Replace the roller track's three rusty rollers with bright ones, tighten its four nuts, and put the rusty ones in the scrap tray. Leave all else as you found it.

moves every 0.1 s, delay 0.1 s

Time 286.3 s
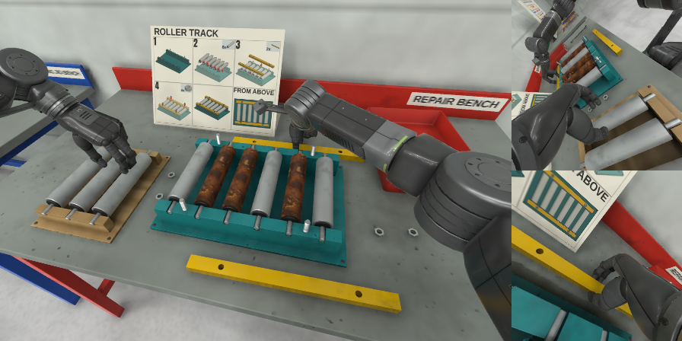C545 R528612384500600499522501598020t515529624i523563625m506564625r490543556l478542551e566560293 L418593349500600501402500521047t515484624i524423626m507422625r490460566l479461559e381550282

Rt500499500i500501500m500501500
Rt500499500 L501499499
Rt500498500i499502500m500502500
Rt500498500i500502500m500502500
Rt500495500i500505500m500506500r500499501l500499501
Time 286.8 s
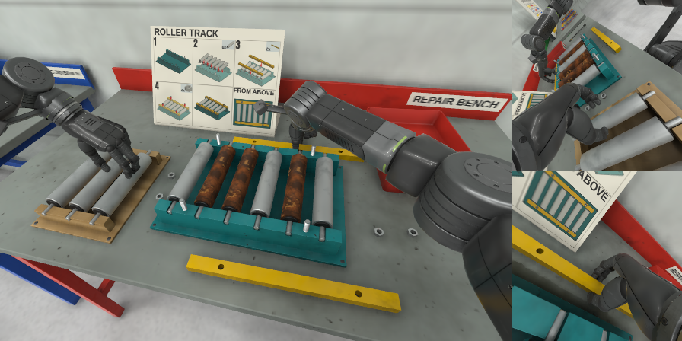C545 R528612384500600499522500598025t515526624i523566626m506566626r490543556l478542551e566560293 L418596349500600501402500521048t515484624i524422626m507421625r490460566l479461559e381551282

Rt500492500i500508500m500508500r500499502l501498504
Rt500494500r500498506l500499503
Ri500504500r500499504l501498505
Rl500500503
Rr500498503l500500503
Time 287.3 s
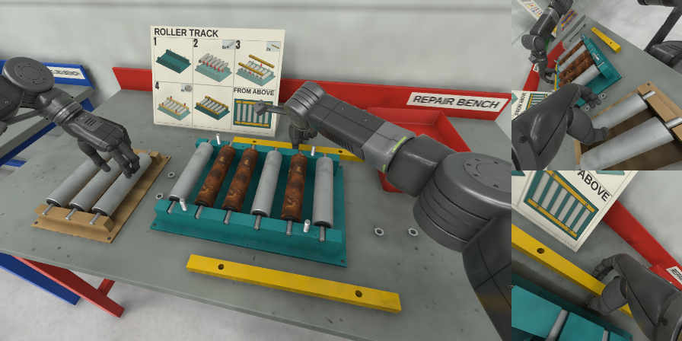C545 R528612384500600499522501598041t515519624i523575626m506575626r490541561l478540555e566560293 L418596349500600501402500521048t515484624i524422626m507421625r490460566l479461559e382551282

R501496499r500498503l500500502
R501486499r500499503 L500502499
R501475499 L500507499
R501470499r500501501l501500501 L501509499
R500469498t500499501i500501500m500501500r500501501 L501508499
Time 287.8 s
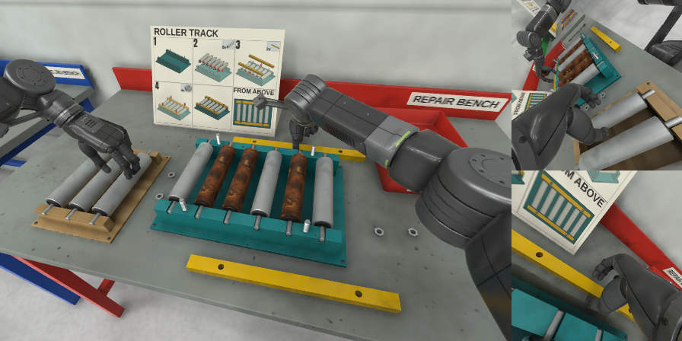C545 R528609384500600500522500598042t515518624i523575626m506575626r490539564l478540558e566557293 L418597349500600501402500521048t515484624i524422626m507421625r490460566l479461559e381552282

R499464496r500501501 L501508499
R497459494t500498500i500502500m500502500l500499501 L501508499
R497456493 L501507499
R496459492500499500500e497477499 L501507498
R492474489501493498500 L501508498
